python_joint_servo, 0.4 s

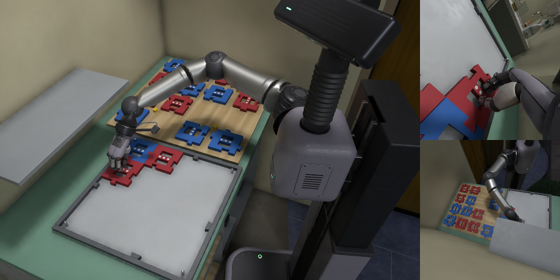R joints 100 40 62 76 -50 -41 -56, 583 -111 855, 12 -3 -99, 33 94 1, 15, tips 12 23 104, 20 52 104, 5 49 105, -9 36 47. Torso joints 713. Base. Camera 236 582 1655, 6 -72 -69, -100 -9 0
arm.servo_j([1.745, 0.694, 1.082, 1.333, -0.868, -0.712, -0.984])
arm.gripper.move(0.015)
arm.move_thumb(0.012, 0.023, 0.104)
arm.move_index(0.020, 0.052, 0.104)
arm.move_middle(0.005, 0.049, 0.105)
arm.move_ring(-0.009, 0.036, 0.047)
torso.move(0.713)
base.move(0.000, 0.000, 0.000)

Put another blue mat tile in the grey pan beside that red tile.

arm.servo_j([1.933, 0.811, 0.901, 1.543, -1.004, -0.573, -0.646])
arm.gripper.move(0.017)
arm.move_thumb(0.011, 0.023, 0.104)
arm.move_index(0.018, 0.053, 0.105)
arm.move_middle(0.004, 0.052, 0.105)
